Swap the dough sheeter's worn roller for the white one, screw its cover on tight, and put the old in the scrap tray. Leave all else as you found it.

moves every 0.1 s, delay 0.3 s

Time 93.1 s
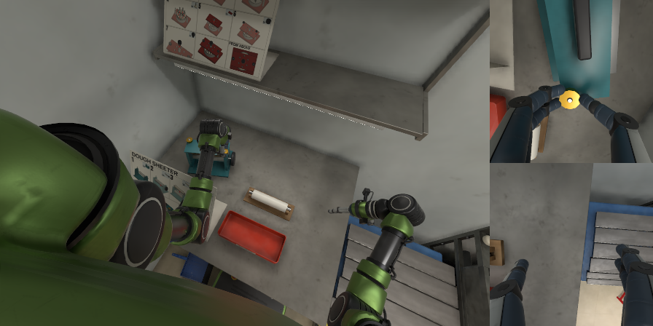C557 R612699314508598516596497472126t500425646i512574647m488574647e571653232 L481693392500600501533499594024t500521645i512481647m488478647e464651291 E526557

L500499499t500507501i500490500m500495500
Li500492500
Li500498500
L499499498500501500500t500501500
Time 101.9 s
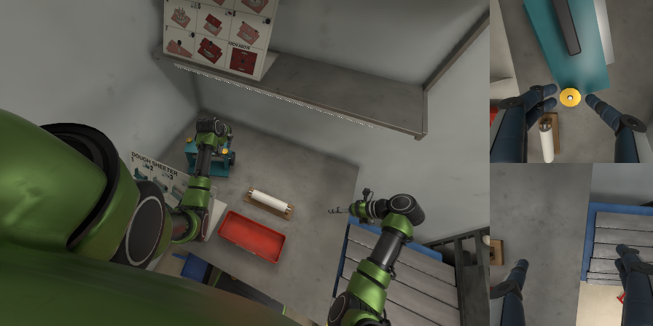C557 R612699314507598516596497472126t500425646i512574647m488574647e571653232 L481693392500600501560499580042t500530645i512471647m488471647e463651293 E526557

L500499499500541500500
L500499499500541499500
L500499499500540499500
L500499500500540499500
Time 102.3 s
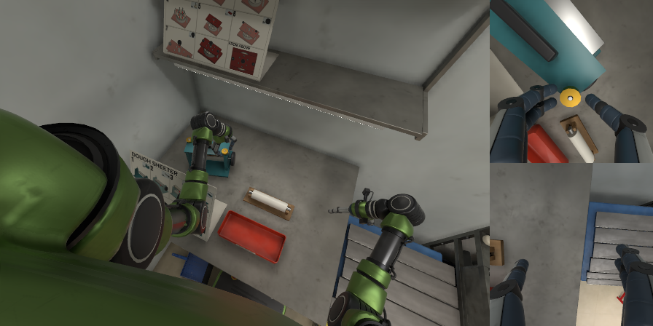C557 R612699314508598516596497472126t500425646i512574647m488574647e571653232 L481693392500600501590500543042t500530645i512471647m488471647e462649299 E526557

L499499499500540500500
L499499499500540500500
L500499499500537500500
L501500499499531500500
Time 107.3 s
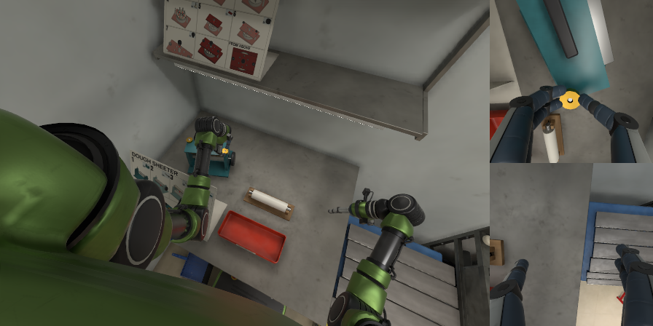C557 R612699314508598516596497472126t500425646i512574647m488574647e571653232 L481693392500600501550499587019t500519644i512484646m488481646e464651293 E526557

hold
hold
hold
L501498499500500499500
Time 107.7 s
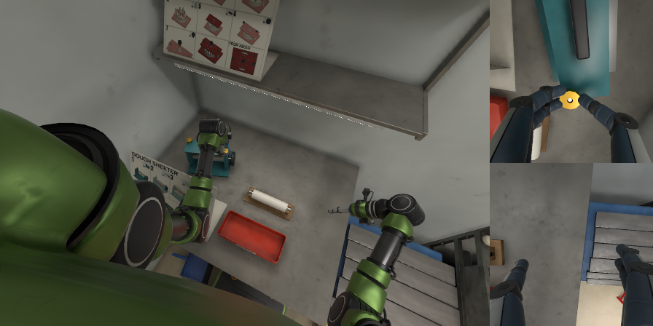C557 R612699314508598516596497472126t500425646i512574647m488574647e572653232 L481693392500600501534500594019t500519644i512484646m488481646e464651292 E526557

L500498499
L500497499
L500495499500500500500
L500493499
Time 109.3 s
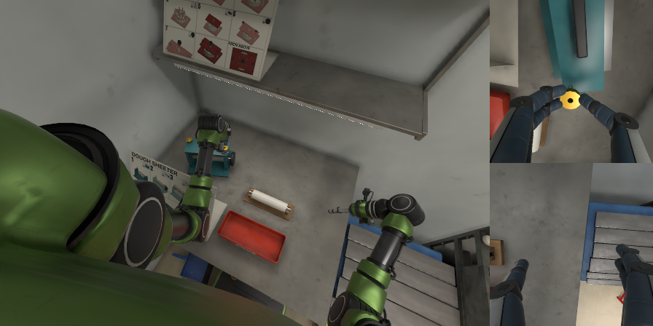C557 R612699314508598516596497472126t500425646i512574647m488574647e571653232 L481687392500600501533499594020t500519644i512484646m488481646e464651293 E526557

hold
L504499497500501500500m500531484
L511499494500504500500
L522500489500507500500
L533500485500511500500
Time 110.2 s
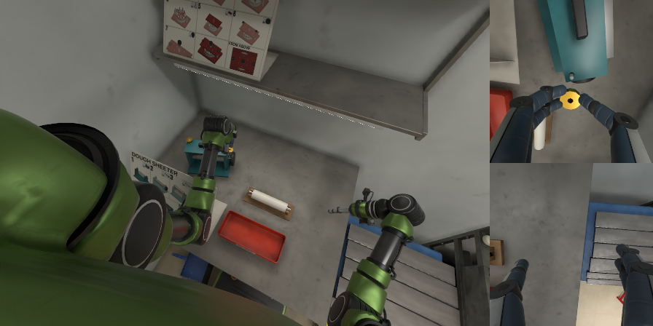C557 R612699314508598516596497472126t500425646i512574647m488574647e571653232 L491687388500600501543499590019t500519644i512485646m488481646e466651291 E526557

L547501481500515499500
L546502481500515499500
L544505481500514500500
L541510482500513500500
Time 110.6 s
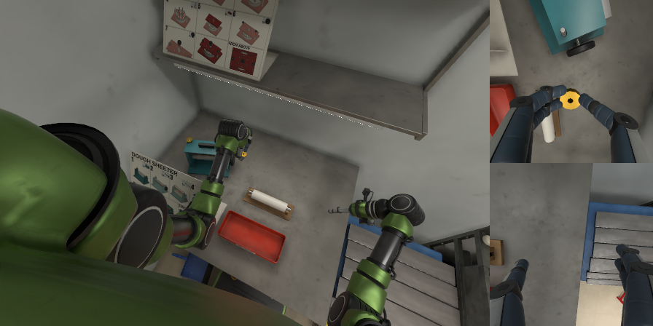C557 R612699314508598516596497472126t500425646i512574647m488574647e571653232 L507687382500600501558499581019t500519644i512485646m488481646e468652289 E526557

L537518484500513500500t500470485i500523489m500530485
L533526486500512499500t500476490i500519492m500525489
L529533488500511499500t500478491i500517493m500524490
L527538489500510499500t500474488i500520491m500526487
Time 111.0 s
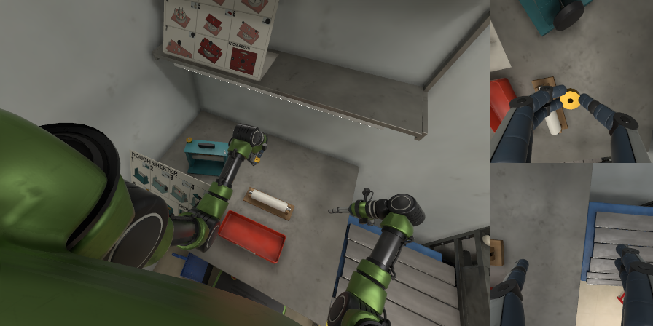C557 R612699314508598516596497472126t500425646i512574647m488574647e571653233 L521691376500600501571499571019t500519644i512485645m488481646e471652288 E526557

L525541491500510499500t500471486i500522490m500529486
L523542491500509499500t500468483i500525488m500531484
L519544493500508499500
L514545494
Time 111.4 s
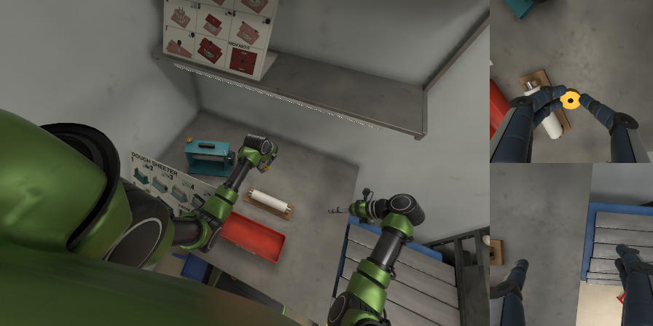C557 R612699314508598516596497472126t500425646i512574647m488574647e571653232 L531703373500600501579499561019t500519644i512485646m488481646e473651288 E526557

L508543496501503500500i500524488
L504536497501502500500
L501524499
L500512500
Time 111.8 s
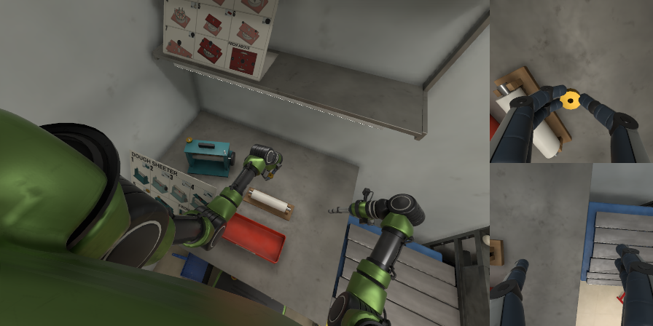C557 R612699314507598516596497472126t500425646i512574647m488574647e571653232 L537719371500600500583499555019t500519644i512485645m488481646e475650290 E526557

L499504499500500499500
L499500499t500473488i500520491m500528487
Lt500478491i500516493m500524489
hold
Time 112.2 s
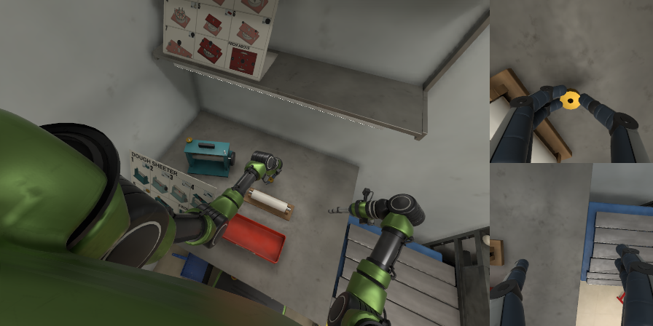C557 R612699314507598516596497472126t500425646i512574647m488574647e571653232 L537725371501600501584499554019t500519644i512485645m488481646e476650291 E526557

hold
L499502499
L499505499
L500507499
L500507499
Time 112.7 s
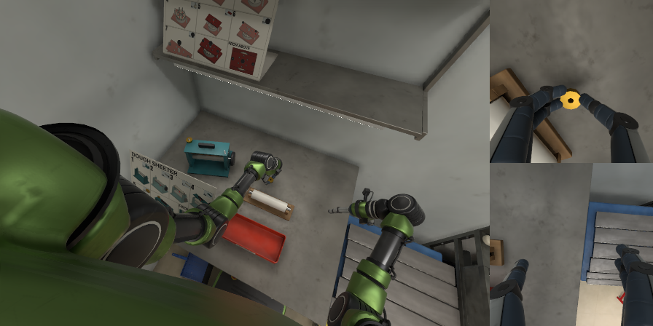C557 R612699314507598516596497472126t500425646i512574647m488574647e571653232 L537725371501600501584499554020t500520645i512485646m488481646e476650291 E526557

L500506499
L499505499
L499504499
L499503499
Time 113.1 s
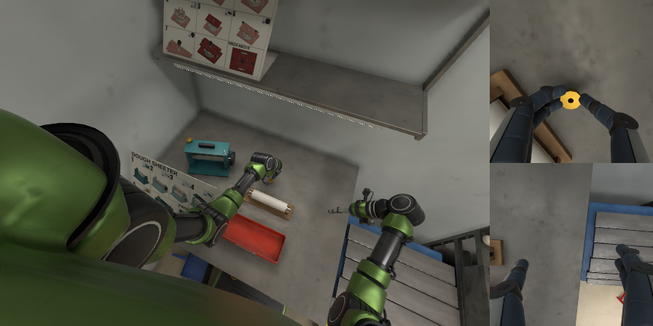C557 R612699314507598516596497472126t500425646i512574647m488574647e571653232 L537728371501600501584499554020t500520645i512485646m488481646e477650292 E526557

hold
hold
L500500499
hold
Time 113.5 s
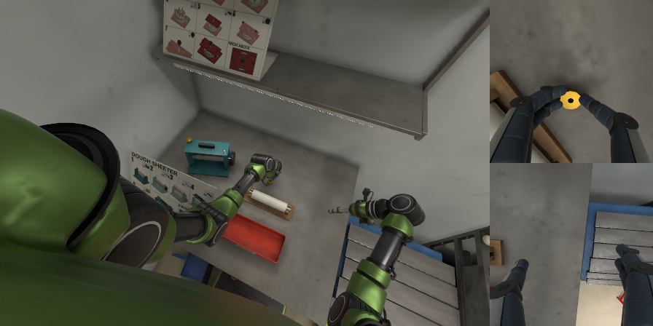C557 R612699314507598516596497472126t500425646i512574647m488574647e571653232 L537729371501600501584499554020t500520645i512485646m488481646e477650292 E526557

hold
L499499499
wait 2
L499500499t500488496i500508497m500513495
Lt500501500i500501500m500501500
Lt500501500i500499500m500499500
Lt500502500i500498500m500497500
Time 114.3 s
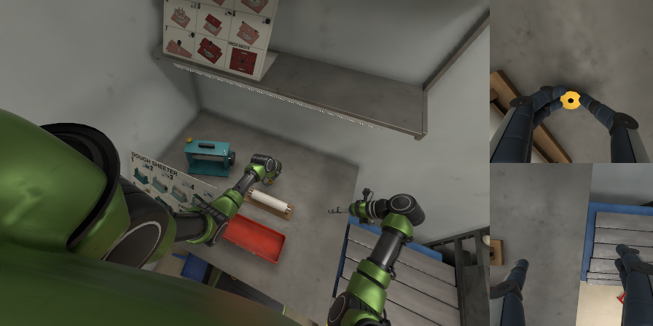C557 R612699314507598516596497472126t500425646i512574647m488574647e571653232 L537730370501600501584499554020t500520645i512485646m488481646e477650292 E526557

Lt500503500i500496500m500496500
Lt500508500i500489500m500492500
Lt500509500i500488500m500492500
Lt500506500
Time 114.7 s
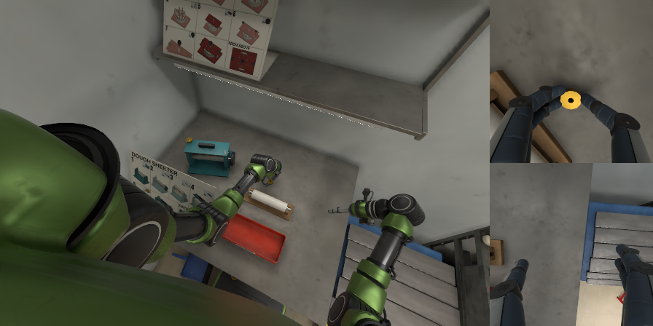C557 R612699314507598516596497472126t500425646i512574647m488574647e571653233 L537730370501600501584499554025t500523645i512482646m488478646e477650292 E526557

hold
hold
hold
hold
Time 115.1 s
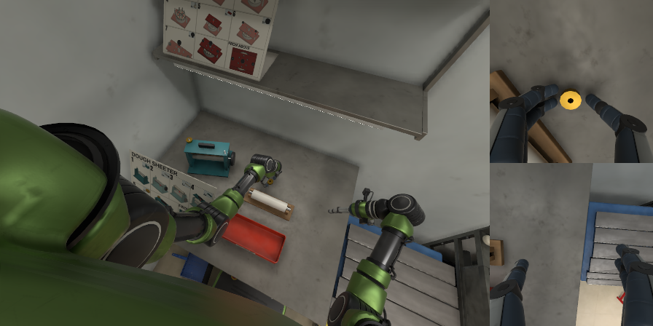C557 R612699314507598516596497472126t500425646i512574647m488574647e571653232 L537730370501600501584499554043t500531645i512471646m488471646e477650292 E526557

L499490500
L499479500
L497464500
L495454500
L490448502500501500500
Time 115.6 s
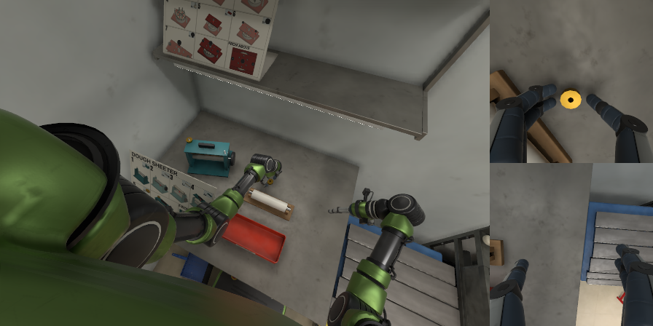C557 R612699314507598516596497472126t500425646i512574647m488574647e571653232 L537727371501600501584499554044t500531645i512470646m488470646e476650291 E526557

L486446503
L481447504
L478448505500502501500
L476450507
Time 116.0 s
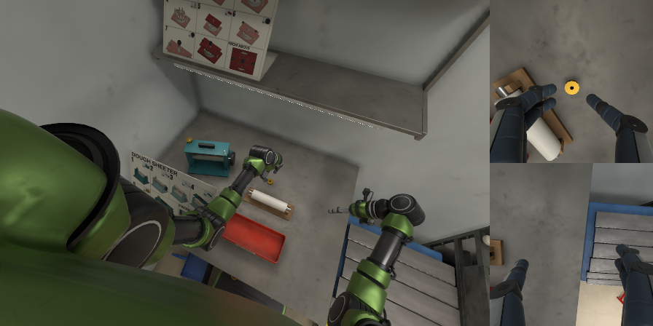C557 R612699314507598516596497472126t500425646i512574647m488574647e571653233 L535711371501600501584498554044t500531645i512470646m488470646e474651289 E526557

L473453507500503501500
L469459509499504500500
L463467510499506500500
L457477514499509500500
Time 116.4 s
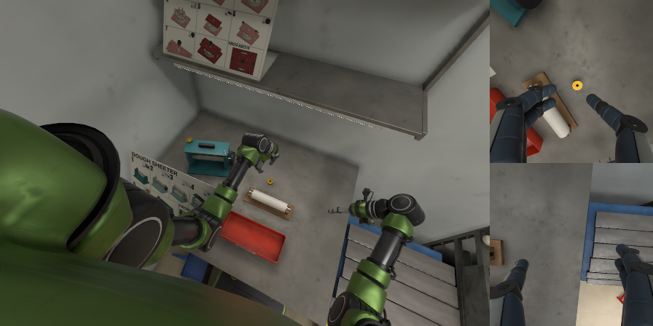C557 R612699314507598516596497472126t500425646i512574647m488574647e571653233 L527694374501600501585499552044t500531645i512470646m488470646e472651289 E526557

L452486516500510500500
L449492519500512500500
L448495519500512501500
L448496519500512501500
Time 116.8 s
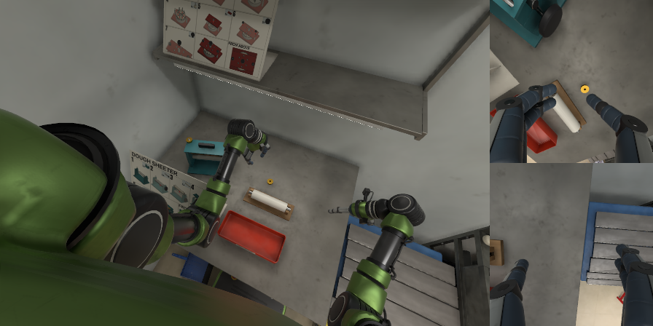C557 R612699314507598516596497472126t500425646i512574647m488574647e571653233 L513685378501600501590499544044t500531645i512470646m488470646e469651292 E526557

L447497518500512501500
L446497517500513500500
L445497518500513500500
L446498519500514500500
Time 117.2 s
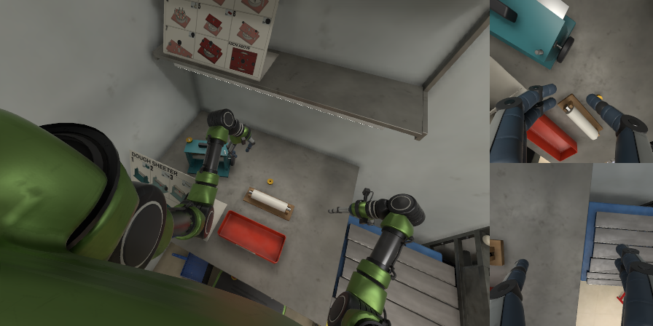C557 R612699314507598516596497472126t500425646i512574647m488574647e571653232 L496684385501600501595499531044t500531645i512470646m488470646e465649297 E526557

L447499519500514500500
L448501520500515500500
L450502520500517501500t500501500m500499500
L450503521500518501500
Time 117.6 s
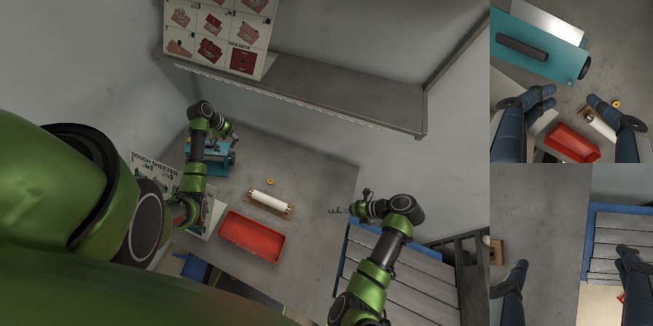C557 R612699314507598516596497472126t500425646i512574647m488574647e571653232 L478683392501600501599499515044t500531645i512470646m488470646e460647305 E526557

L451503520500519501500i500499500
L451504521500519500500
L451504521500520500500t500501500m500499500
L451505521500520500500
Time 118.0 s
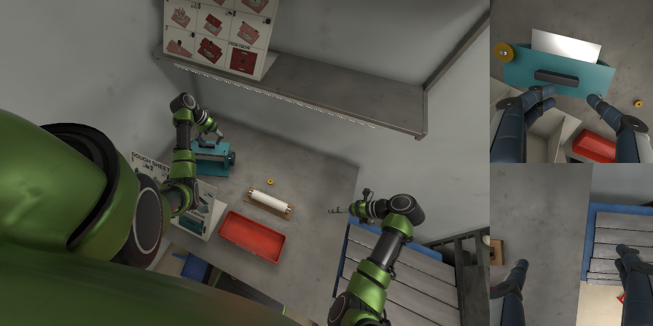C557 R612699314508598516596497472126t500425646i512574647m488574647e571653232 L463684398501600500600499497045t500532645i512470646m488469646e456643312 E526557

L452505520500519501500
L459504517500516501500
L468502512500513501500
L481500507
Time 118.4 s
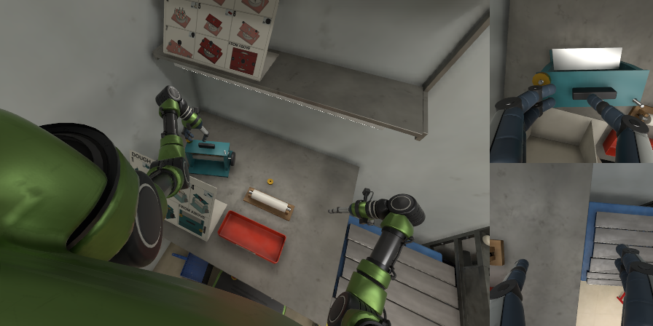C557 R612699314508598516596497472126t500425646i512574647m488574647e571653232 L446686406502600500597498474046t500533645i512469646m488469646e448633324 E526557

hold
L499498499501501500500
L501499498
hold
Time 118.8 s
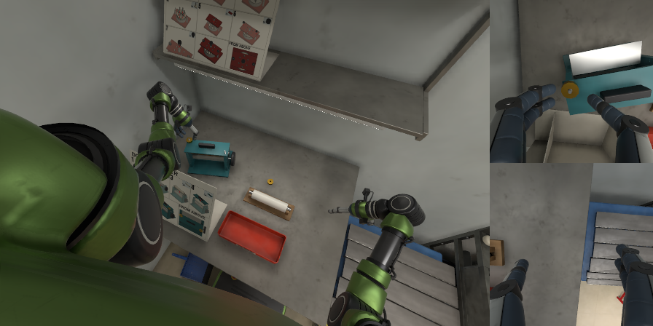C558 R612699314508598516596497472126t500425646i512574647m488574647e571653232 L436688411501600499592499461047t500533645i512469646m488469646e442623334 E526557

hold
L500501498500502500500
L500503498500504500500
L500507498500508500500t500496500i500502500m500503500
L501509498500510500500t500500501i500499500m500500501
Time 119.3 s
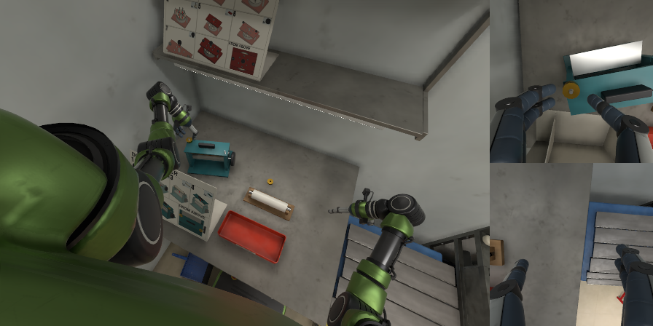C557 R612699314508598516596497472126t500425646i512574647m488574647e571653232 L435688411501600500592499461047t500533645i512469646m488469646e442622335 E526557

L501511498500512500500t500496500i500503500m500503500
L501511498500512500500t500500501i500500501m500501500
L501510497500511500500t500500499
L501507498500509500500t500501500m500499500
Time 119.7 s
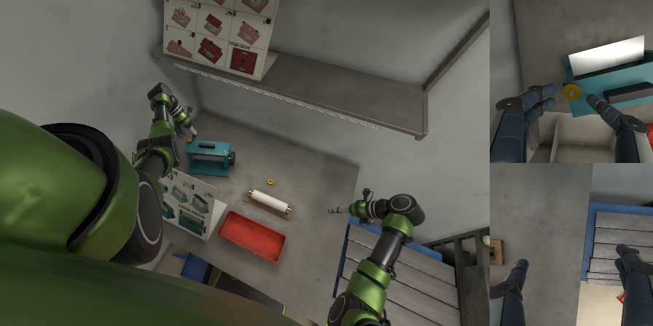C557 R612699314508598516596497472126t500425646i512574647m488574647e571653232 L435691411501600500588499452045t500531646i512469646m488469647e442620337 E526557

hold
L501500498
hold
hold
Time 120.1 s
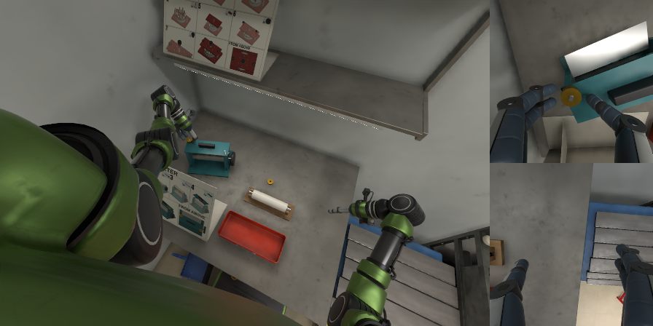C558 R612699314508598516596497472126t500425646i512574647m488574647e571653232 L435694411501600499581498442044t500531645i512470647m488470647e442615340 E526557

hold
hold
hold
hold
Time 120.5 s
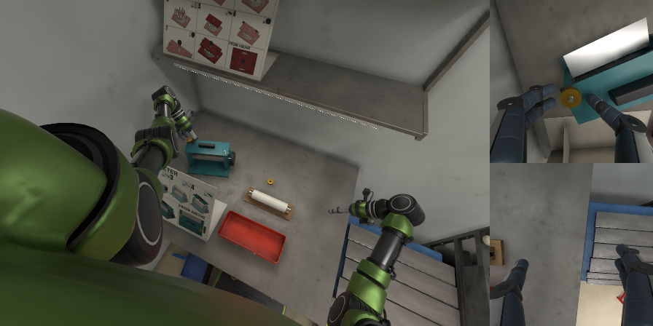C558 R612699314508598516596497472126t500425646i512574647m488574647e571653232 L435694411501600499581498441044t500531645i512470647m488470647e442616340 E526557

L501498498
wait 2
Lt500496500i500505500m500504500
Lt500495500i500506500m500505500
Lt500495500i500506500m500505500
Lt500495500i500506500m500505500
Lt500495500i500506500m500505500
Lt500495500i500506500m500505500
Lt500495500i500506500m500505500
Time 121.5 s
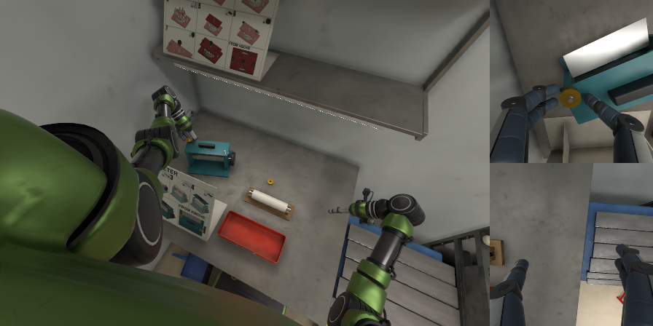C558 R612699314508598516596497472126t500425646i512574647m488574647e571653232 L435694411501600499581498441034t500526645i512475647m488474647e442616340 E526557

Lt500495500i500503500m500505500
Lt500494498i500506498m500505499
Lt500480491i500517493m500515494
Lt500468482i500527487m500525488
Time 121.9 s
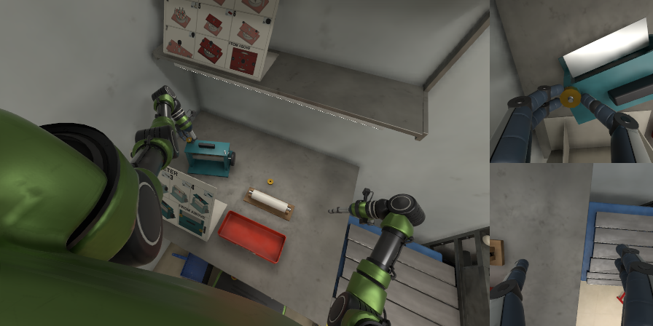C558 R612699314508598516596497472126t500425646i512574647m488574647e571653232 L435694411501600499581498441024t500521646i512481648m488480647e442616340 E526557

L501498498t500466480i500529486m500528487
L501498498501499500500t500466480i500529486
L501497498501496500500t500472485i500525489m500524490
L501497498500491500500t500477489i500521491m500520492
L501498499500485500500
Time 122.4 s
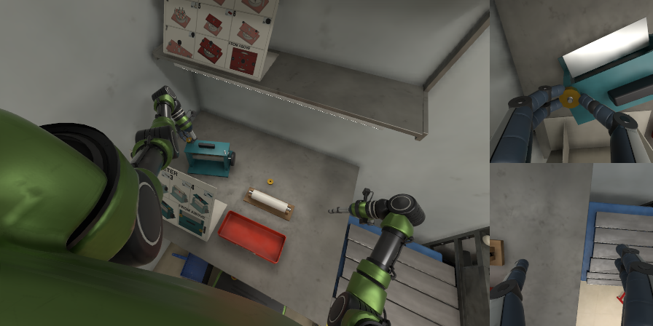C558 R612699314508598516596497472126t500425646i512574647m488574647e571653232 L435695411501600499581498441020t500518644i512482646m488481646e442616340 E526557

L501498499500480500500
L501498498500478500500
L501498498500477500500t500474488i500522491m500521492
L501498498500477500500t500476489i500521492m500520493
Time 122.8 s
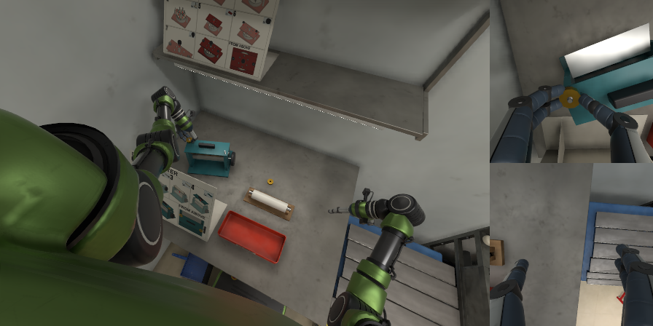C558 R612699314508598516596497472126t500425646i512574647m488574647e571653232 L436695411501600500587499451020t500519644i512482646m488481646e442620337 E526557

L501498499500477500500m500520492
L501498499501477500500i500521491
L500498499501477499500
L500498499501477499500
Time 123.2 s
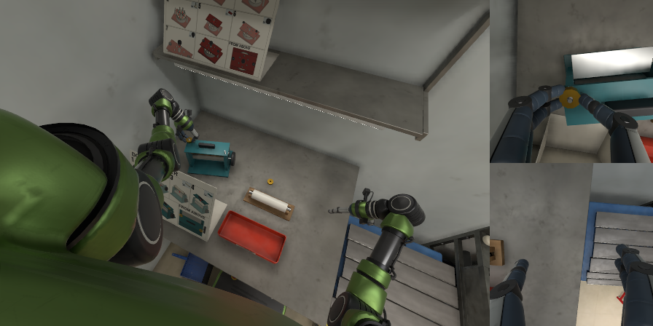C558 R612699314508598516596497472126t500425646i512574647m488574647e571653232 L436695410501600500597499476020t500519644i512482646m488481646e442625332 E526557

L500498499500477499500
L501498499500476500500
L501498499500476500500
L501498499500477500500
